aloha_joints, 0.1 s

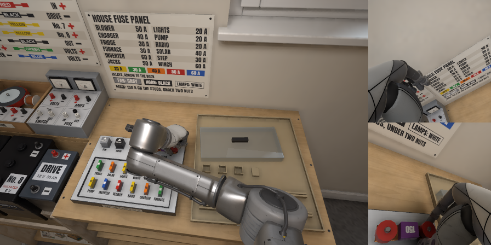R joints 48 25 -66 85 18 -92 104, 694 -122 56, 0 1 -100, 79 -62 -1, 14, tips 15 30 134, 16 74 136, 7 47 73, -11 44 64. L joints 98 41 -49 93 70 -105 66, 688 70 619, 0 0 -100, -100 0 0, 104, tips 9 10 133, 25 -112 135, 7 -113 135, -11 -113 131. Torso joints 833. Base. Camera 257 -187 711, 65 4 -76, 2 -100 -3
[1.713, 0.722, -0.850, 1.628, 1.215, -1.836, 1.145, 1.00, 0.009, 0.010, 0.133, 0.025, -0.112, 0.135, 0.007, -0.113, 0.135, -0.011, -0.113, 0.131, 0.836, 0.436, -1.144, 1.481, 0.312, -1.605, 1.810, 0.14, 0.015, 0.030, 0.134, 0.016, 0.074, 0.136, 0.007, 0.047, 0.073, -0.011, 0.044, 0.064, 0.833, 0.000, 0.000, 0.000]

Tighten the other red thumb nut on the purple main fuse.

[1.714, 0.722, -0.850, 1.628, 1.215, -1.836, 1.145, 1.00, 0.009, 0.010, 0.133, 0.025, -0.112, 0.135, 0.007, -0.113, 0.135, -0.011, -0.113, 0.131, 0.836, 0.437, -1.143, 1.480, 0.312, -1.604, 1.809, 0.18, 0.014, 0.027, 0.134, 0.016, 0.076, 0.136, 0.007, 0.047, 0.073, -0.011, 0.044, 0.064, 0.833, 0.000, 0.000, 0.000]
